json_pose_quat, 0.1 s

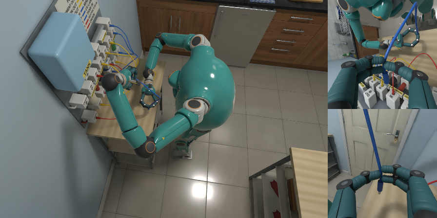R 293 137 987, -18 96 -19, 94 23 25, 0, tips 0 -11 130, 12 5 131, -12 5 131. L 351 132 1278, -15 -69 -71, 15 70 -70, 0, tips 0 11 130, 12 -4 131, -12 -5 131. Base. Camera 104 743 2109, 7 -48 -88, -99 -15 0
{"right": {"position": [0.293, 0.137, 0.987], "rotation": [0.432, -0.413, -0.653, -0.465], "gripper": 0.000, "thumb": [0.000, -0.011, 0.130], "index": [0.012, 0.005, 0.131], "middle": [-0.012, 0.005, 0.131]}, "left": {"position": [0.351, 0.132, 1.278], "rotation": [0.040, -0.096, -0.920, 0.378], "gripper": 0.000, "thumb": [0.000, 0.011, 0.130], "index": [0.012, -0.004, 0.131], "middle": [-0.012, -0.005, 0.131]}, "base": [0.000, 0.000, 0.000]}

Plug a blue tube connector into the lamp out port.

{"right": {"thumb": [0.000, -0.004, 0.125], "index": [0.012, -0.001, 0.127], "middle": [-0.012, 0.000, 0.127]}, "left": {"thumb": [0.000, 0.004, 0.126], "index": [0.012, 0.001, 0.128], "middle": [-0.012, 0.001, 0.128]}}
